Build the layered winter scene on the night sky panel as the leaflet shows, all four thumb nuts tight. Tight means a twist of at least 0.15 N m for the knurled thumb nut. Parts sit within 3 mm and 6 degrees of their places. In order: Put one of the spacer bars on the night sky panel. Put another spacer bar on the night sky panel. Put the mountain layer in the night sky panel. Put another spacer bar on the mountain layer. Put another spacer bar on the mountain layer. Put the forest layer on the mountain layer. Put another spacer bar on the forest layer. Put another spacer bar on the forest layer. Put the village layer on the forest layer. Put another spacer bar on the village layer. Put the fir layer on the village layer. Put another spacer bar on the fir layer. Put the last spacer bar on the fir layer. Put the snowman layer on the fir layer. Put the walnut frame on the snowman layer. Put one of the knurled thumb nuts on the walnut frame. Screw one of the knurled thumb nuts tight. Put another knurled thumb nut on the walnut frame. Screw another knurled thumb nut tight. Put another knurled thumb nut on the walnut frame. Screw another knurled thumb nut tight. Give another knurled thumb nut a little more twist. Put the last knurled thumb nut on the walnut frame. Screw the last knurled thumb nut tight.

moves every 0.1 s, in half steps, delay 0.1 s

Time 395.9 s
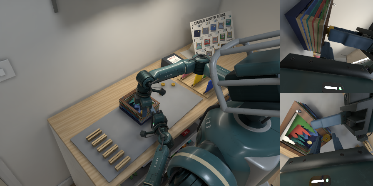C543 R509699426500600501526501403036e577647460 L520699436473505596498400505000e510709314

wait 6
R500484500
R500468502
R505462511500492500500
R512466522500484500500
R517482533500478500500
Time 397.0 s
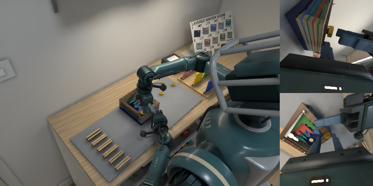C543 R510693427499600501530501405036e577644460 L520699436473505596498400505000e510709314

R521498542500472498500
R524504546500470498500
R524504546500470500504
R523502544500470500500
R523502544500468500500
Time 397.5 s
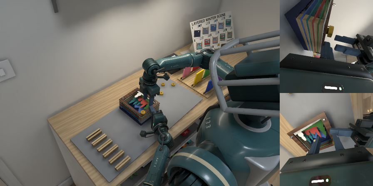C543 R516692439499600500555501416040e586643465 L520699436473505596498400505000e510709314

R521502544500470500497
R521502544500470500500
R521504544500470500500
R521504544500470498500
R522504546500470498500
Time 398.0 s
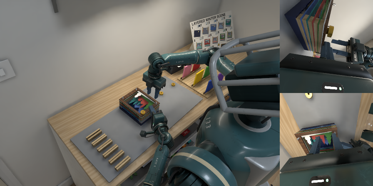C543 R523692451499600500577501436037e595643469 L520699436473505596498400505000e509709314

R523502544500470500500
R523502544500470500505
R521504544500468500500
R522504546500468500500
R522506546500470500500
